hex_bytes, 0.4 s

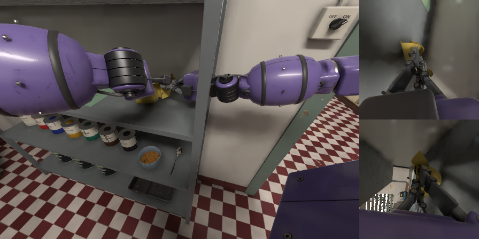R -44 232 533, -77 19 61, 14 98 -13, 0. L -136 222 469, -13 53 84, -27 -83 48, 0. Camera 1230, 0 62 78, 100 0 0

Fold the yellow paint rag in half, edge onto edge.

7CB88C7748D37FF801FFF7DF7517AF800800800FFF
